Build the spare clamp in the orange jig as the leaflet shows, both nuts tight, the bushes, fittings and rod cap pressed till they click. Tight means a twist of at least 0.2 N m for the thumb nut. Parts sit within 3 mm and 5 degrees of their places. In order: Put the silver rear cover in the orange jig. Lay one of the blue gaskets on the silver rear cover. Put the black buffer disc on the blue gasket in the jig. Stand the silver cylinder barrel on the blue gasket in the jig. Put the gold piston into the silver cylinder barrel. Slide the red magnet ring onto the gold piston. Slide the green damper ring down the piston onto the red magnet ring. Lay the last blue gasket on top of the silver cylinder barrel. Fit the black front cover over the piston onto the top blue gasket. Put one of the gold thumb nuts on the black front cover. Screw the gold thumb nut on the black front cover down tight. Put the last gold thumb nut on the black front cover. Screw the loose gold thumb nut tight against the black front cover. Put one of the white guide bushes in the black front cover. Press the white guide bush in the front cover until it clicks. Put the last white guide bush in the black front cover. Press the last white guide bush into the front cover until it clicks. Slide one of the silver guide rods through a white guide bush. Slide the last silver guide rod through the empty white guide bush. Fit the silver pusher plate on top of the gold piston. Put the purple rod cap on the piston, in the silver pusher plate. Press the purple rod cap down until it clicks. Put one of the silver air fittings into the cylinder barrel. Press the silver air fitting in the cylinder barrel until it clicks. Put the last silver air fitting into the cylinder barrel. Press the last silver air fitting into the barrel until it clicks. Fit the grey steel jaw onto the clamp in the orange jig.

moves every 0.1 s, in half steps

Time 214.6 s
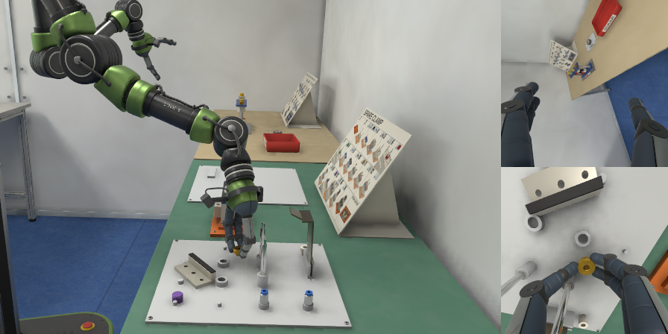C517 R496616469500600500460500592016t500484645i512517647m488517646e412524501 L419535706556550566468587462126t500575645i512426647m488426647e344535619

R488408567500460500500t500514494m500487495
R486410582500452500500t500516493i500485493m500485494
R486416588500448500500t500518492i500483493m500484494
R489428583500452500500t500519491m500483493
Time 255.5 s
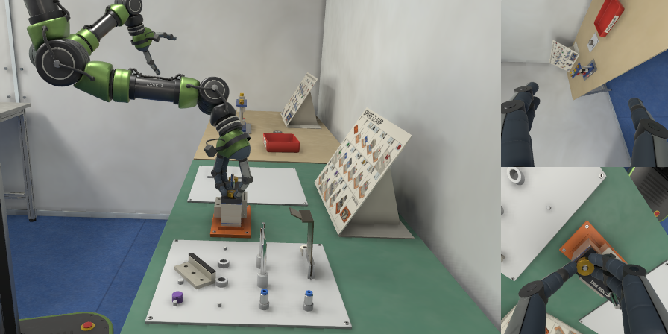C517 R491601513500600501430499571015t500482645i512514646m488515646e395526513 L419530706556550566468587462126t500575645i512426647m488426647e344530619

R498498500498636500500t500526487i500484493m500480492
R498498502498636500500t500525487
R500498502498636500500t500525488
R500498502498636500500
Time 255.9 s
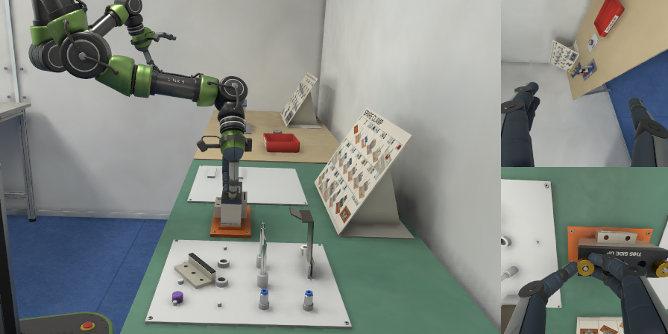C517 R490601513501600501498499600015t500483645i512514645m488515646e407522516 L419530706556550566468587462126t500575645i512426647m488426647e344530619

R500496502498636502500
R500496500498636502500
R500496500500636502500
R500496500500636502500
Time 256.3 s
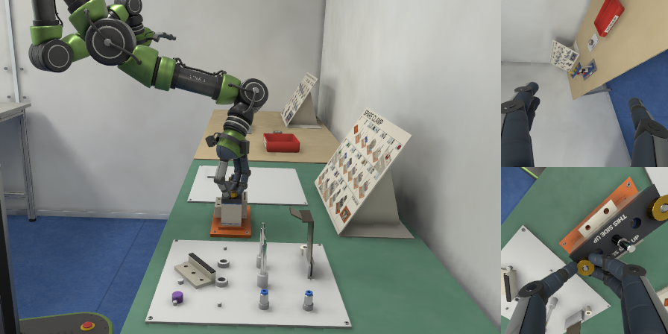C517 R490601513501600500559499580015t500483645i512514645m488515646e421514516 L418530706556550566468587462126t500575645i512426647m488426647e344530619

R500496500500636502500
R500496498500636502500
R500496498502636502500
R500496498502632502500
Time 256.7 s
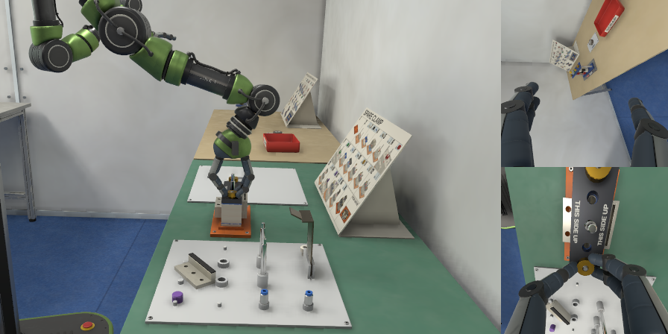C517 R491601513501600499600499509014t500483645i512514645m488516646e429509512 L418531707556550566468587462126t500575645i512426647m488426647e344530619

R499496496502614502500
R499496496502590502500
R499496496502558500500
hold
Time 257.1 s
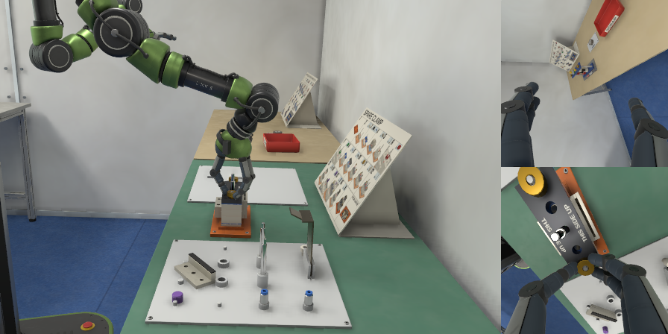C517 R491601513500600499592500460015t500483645i512514645m488516647e428510508 L419531707556550566468587462126t500575645i512426647m488426647e344530619

hold
hold
hold
hold
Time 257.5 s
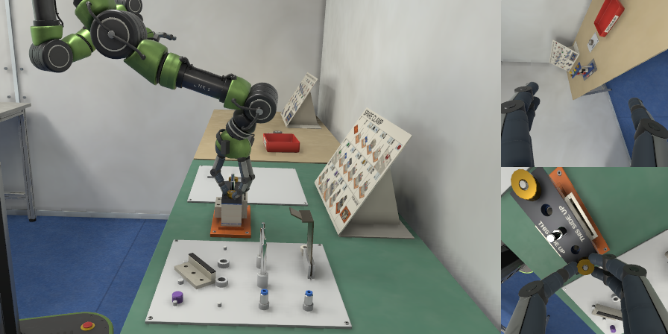C517 R491601513500600499588500453015t500483645i512514645m488516647e427511508 L419531707556550566468587462126t500575645i512426647m488426647e344530619

R499496496500516500500
R499496496500528500500
R500496498502538500500
R500498498502538500500t500524488i500482492
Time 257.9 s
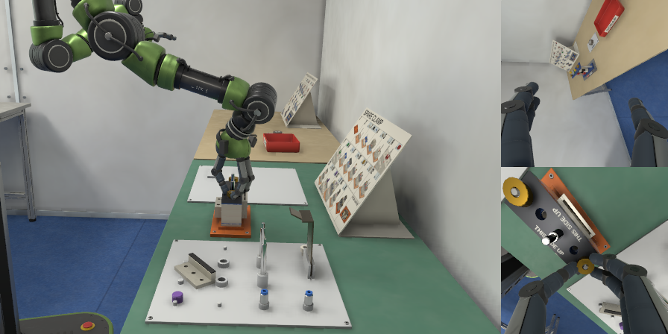C517 R490601513499600499581500441015t500483645i512515646m488514646e425512507 L419531707556550566468587462126t500575645i512426647m488426647e344530619

R500498498502528498500
hold
hold
hold
